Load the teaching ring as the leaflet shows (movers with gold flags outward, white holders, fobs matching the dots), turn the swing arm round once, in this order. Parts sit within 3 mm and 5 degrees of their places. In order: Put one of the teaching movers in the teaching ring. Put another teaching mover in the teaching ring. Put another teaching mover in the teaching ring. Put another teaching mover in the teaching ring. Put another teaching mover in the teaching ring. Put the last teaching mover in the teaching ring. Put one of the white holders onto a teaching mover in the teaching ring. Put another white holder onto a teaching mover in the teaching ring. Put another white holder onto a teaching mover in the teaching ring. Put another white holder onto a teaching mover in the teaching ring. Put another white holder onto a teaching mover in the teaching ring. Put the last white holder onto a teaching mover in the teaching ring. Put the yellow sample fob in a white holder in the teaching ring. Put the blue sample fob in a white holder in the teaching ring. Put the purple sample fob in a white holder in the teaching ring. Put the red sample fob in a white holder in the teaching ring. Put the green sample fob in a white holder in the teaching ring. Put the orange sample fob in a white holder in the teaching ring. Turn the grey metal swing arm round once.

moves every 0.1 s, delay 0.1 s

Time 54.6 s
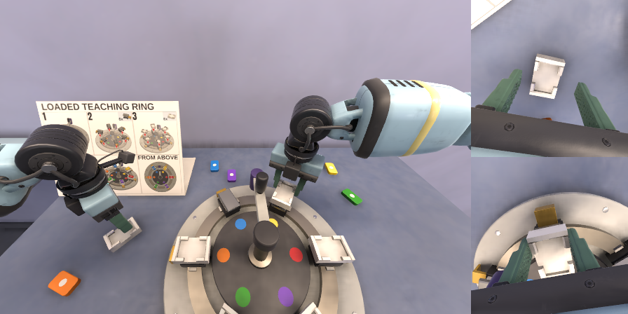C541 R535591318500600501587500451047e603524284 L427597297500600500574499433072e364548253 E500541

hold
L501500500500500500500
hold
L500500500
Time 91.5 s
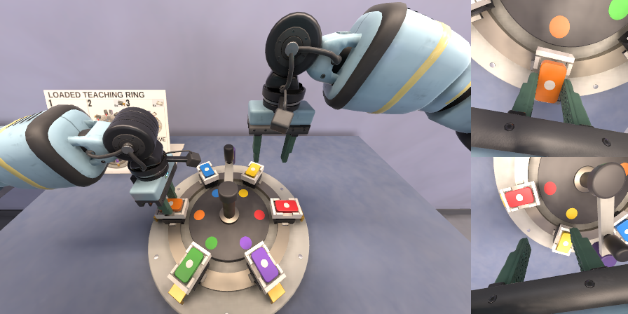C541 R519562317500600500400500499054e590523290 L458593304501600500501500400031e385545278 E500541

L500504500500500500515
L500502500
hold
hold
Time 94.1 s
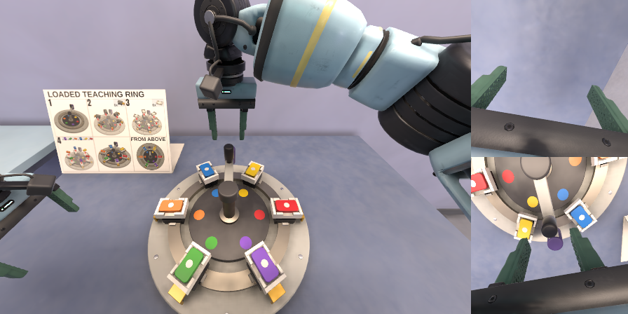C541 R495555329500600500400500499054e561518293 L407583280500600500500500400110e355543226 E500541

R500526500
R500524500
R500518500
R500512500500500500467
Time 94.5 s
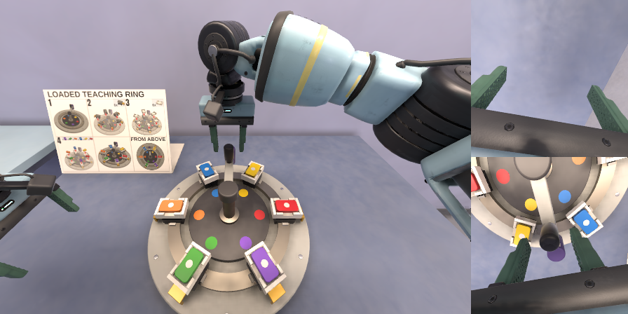C541 R495567329500600500400500499054e563525295 L407583280500600500500500400110e354543226 E500541

hold
hold
R500500500
hold
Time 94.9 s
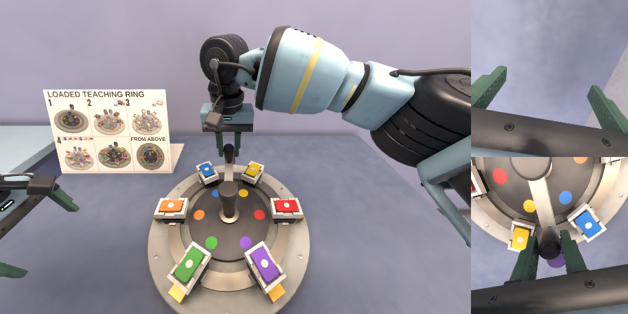C541 R495569329500600500400500500025e563525295 L407583280500600500500500400110e355543226 E500541

hold
R501500500500501500493
R506500500500506500504
R513500498500512500500
R521500495500518500500
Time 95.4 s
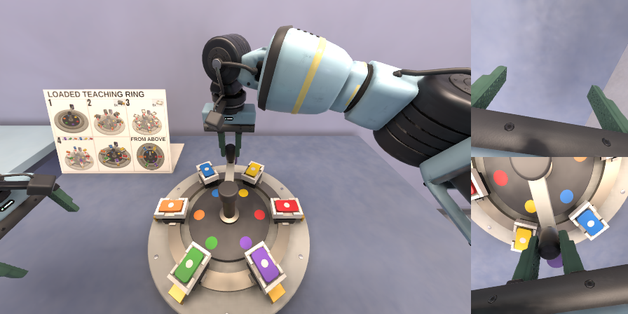C541 R498569329500600500400500509025e566525295 L408583280500600500500500400110e355543226 E500541

R527500492500523500500
R529500486500528500500
R529500480500531500500e534492492
R526500475499531500500
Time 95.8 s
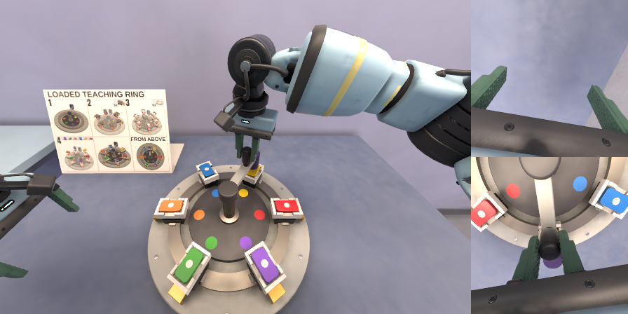C541 R508569325500600501410500544025e576525294 L407583280500600500500500400110e354543226 E500541

R522500472499531500500
R517500468500531500500
R512500466500531500500
R506500464499531500500
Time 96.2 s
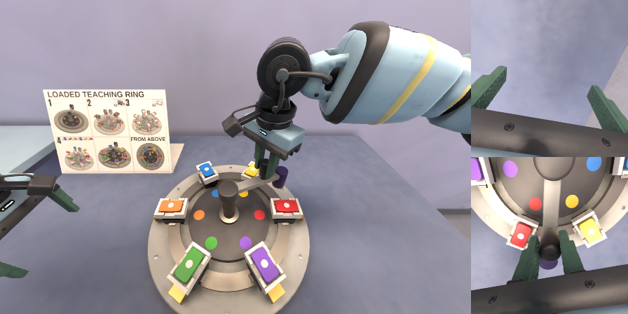C541 R517569311500600500446499584026e591521289 L407584280500600500500500400110e354543226 E500541

R501500465500531499500
R495500465500531499500e500486495
R490500466499532500500e495484496
R484500468499532500500e488483498
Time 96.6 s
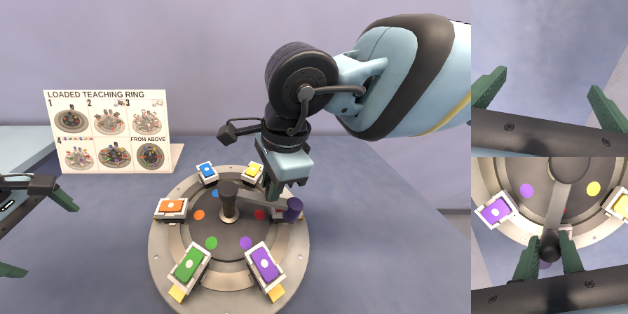C541 R516569296500600501492499600025e592516286 L407584280500600500501500400110e354543226 E500541

R480500471500531500500
R475500475500531500500
R471500479500531501500
R467500485500532501500
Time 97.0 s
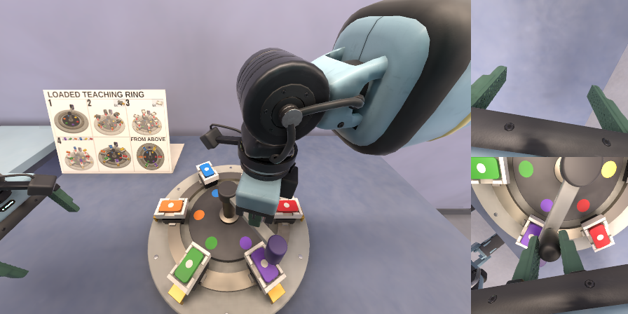C541 R506569285500600501540499592026e582509287 L407584280500600500500500400110e354543226 E500541

R465500490499532500500
R464501496500532500500
R464501501500531500500e464487497
R465501508500531501500
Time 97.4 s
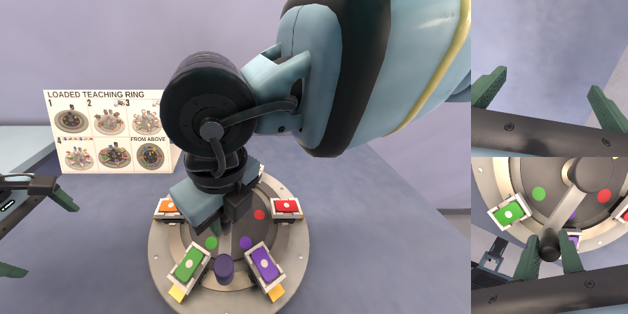C541 R491569283501600500579500562025e566503286 L407584280500600500501500400110e354543226 E500541

R466501513500531501500
R469501519501531500500
R472501523501531500500
R476501528501532501500
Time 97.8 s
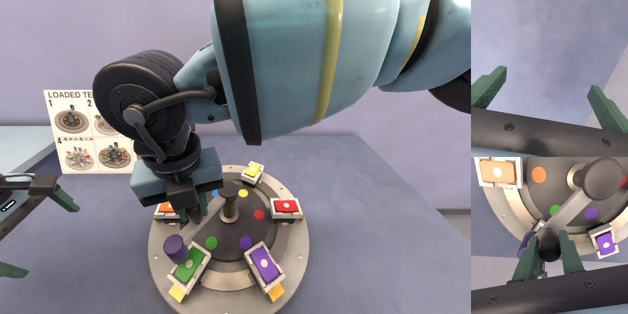C541 R477569290501600500598499518026e553502285 L407584280500600500500500400110e354543226 E500541

R481501531500532501500
R486501534500531500500
R491501536501531500500
R498501537501531500500
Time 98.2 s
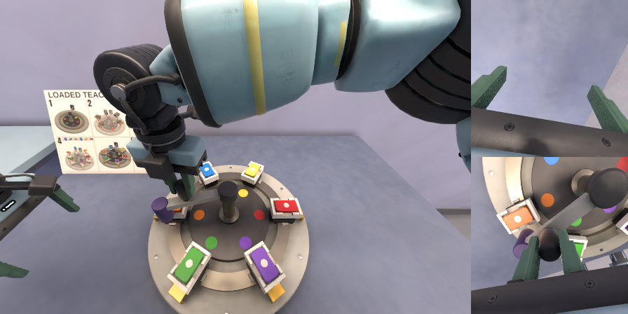C541 R471569303500600500595500469025e545504284 L407584281500600500500500400110e354543226 E500541

R503501537501531500500
R510501536500532500500
R515501535500532500500
R521501532500531500500
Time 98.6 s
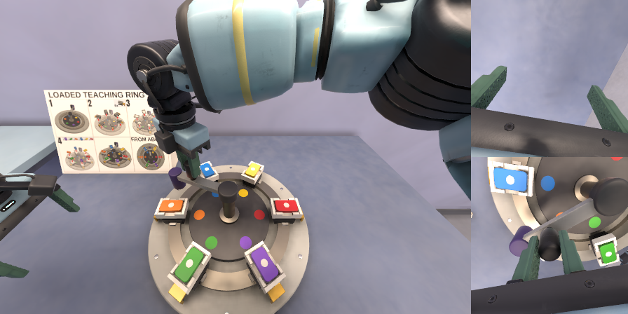C541 R475569318500600500569500428026e544505285 L407584281500600500500500400110e354543226 E500541

R526501528500531500500e511497501
R531500524500532499500
R533500518500532499500
R533500512500529499500
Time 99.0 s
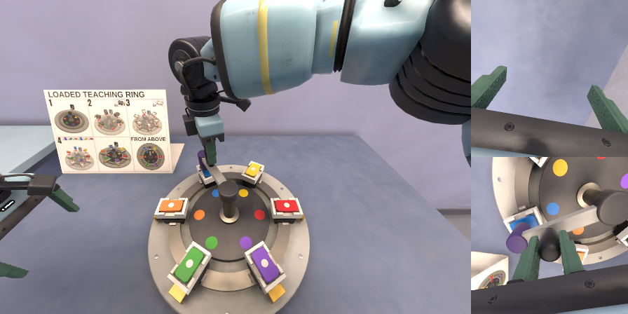C541 R485569327500600500532500405025e548504285 L408584280500600500500500400110e355543226 E500541

R531500507500525499500
R525500502500519500500
R518500500500513500500
R511500499500506499500
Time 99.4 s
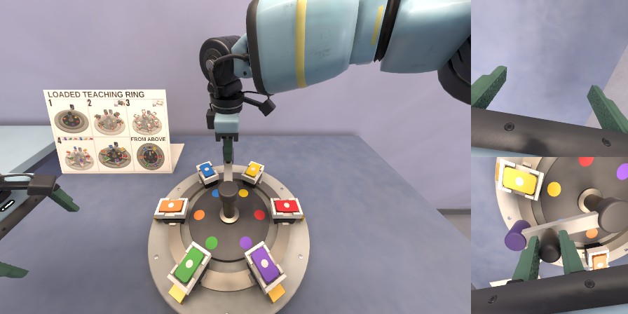C541 R496569329499600501497501400025e556500284 L407584280500600500500500400110e355543226 E500541

hold
hold
hold
R502500500499499500528
R502499499
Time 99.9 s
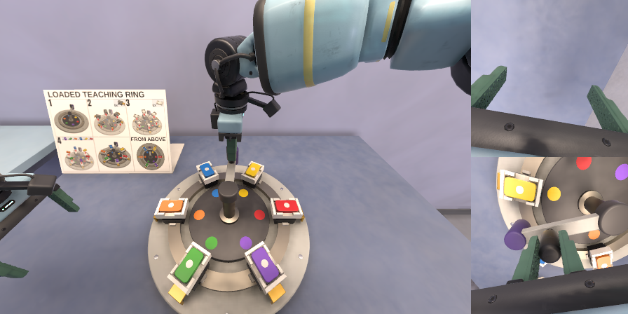C541 R497569329500600500494500400028e558499284 L407584280500600500500500400110e355543226 E500541

R502490499
R502480499
R509473495e512493496
R520473490500500499540e525491493
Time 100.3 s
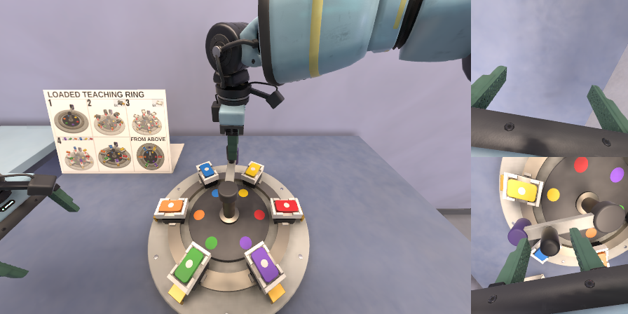C541 R498563329500600500494500400053e559498283 L407584280500600500500500400110e355543226 E500541

R536483483500500500540e541491491
R547496477500500500540e555496490
R552503475500500500528e562506491
R552505474e560509487
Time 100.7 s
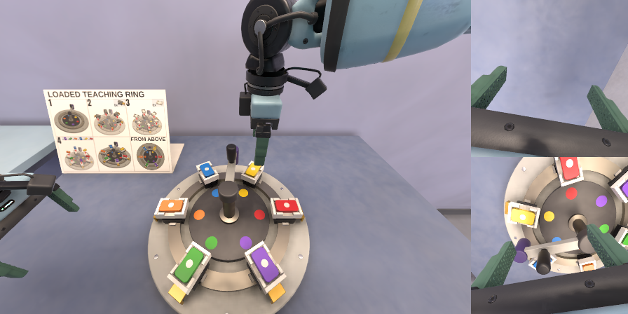C541 R518558319500600501494501400110e583496278 L407584280500600500500500400110e354543226 E500541

R551508474e558515485
R551509474e556521484
R551512475e555527482
R551513475e552531479
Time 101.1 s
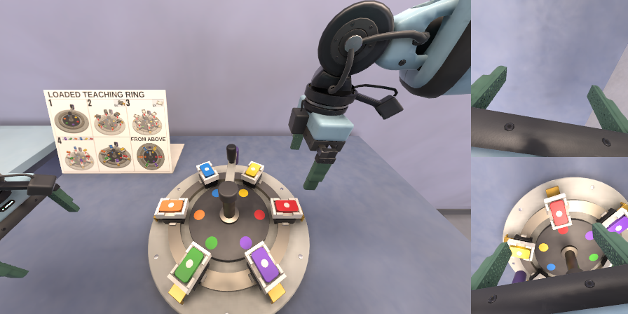C541 R540562308499600501494500400110e608504271 L407584280500600500500500400110e355543226 E500541

R551515475e549532474
R550515475
R549517475e542534466
R549518476500499499500
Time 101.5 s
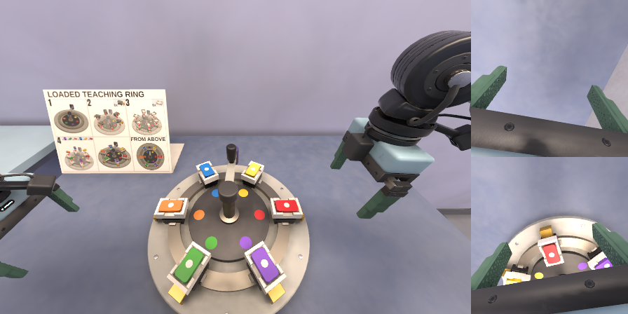C541 R563568297499600500494500400110e629518258 L407583280500600500500500400110e355543226 E500541

R549520476
R547521477
R543521478
R538519481
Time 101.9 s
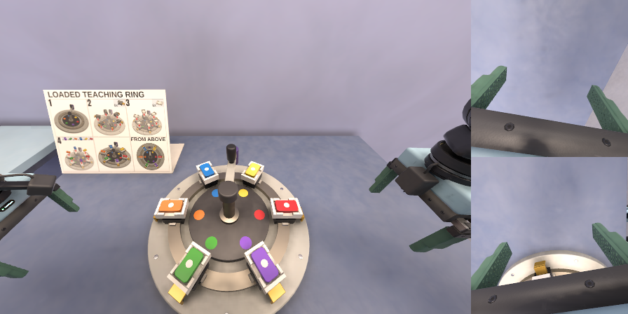C541 R581576289500600500495500400110e640529243 L407584280500600500500500400110e354543226 E500541

R528516486
R519512491
R509507496
hold
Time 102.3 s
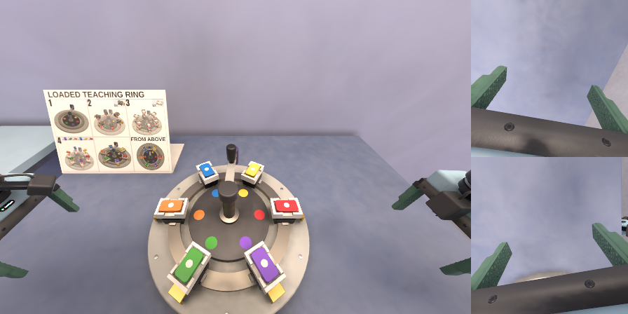C541 R592583283500600500495500400110e645540228 L407584280500600500501500400110e354543226 E500541

R500500500
hold
hold
hold
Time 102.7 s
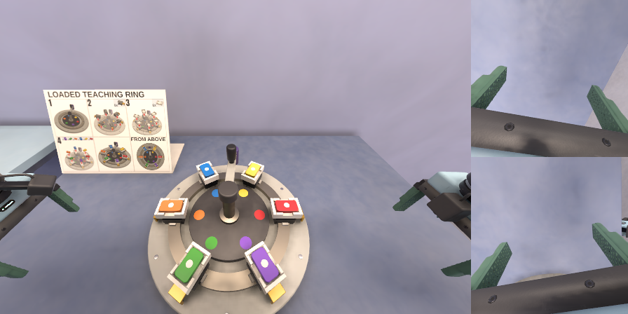C541 R592583283500600500495500400110e645540228 L407584280500600500501500400110e355543226 E500541

hold
hold
hold
hold
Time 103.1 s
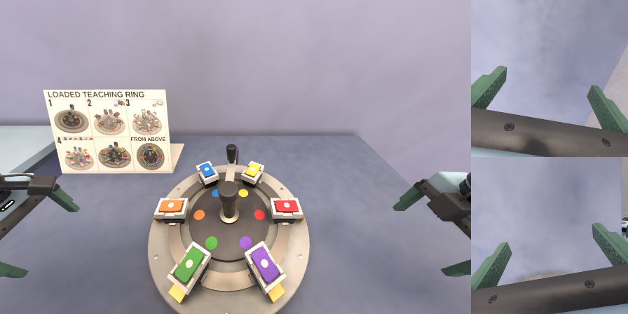C541 R592583283500600500495500400110e645540228 L407584280500600500500500400110e355543226 E500541

done
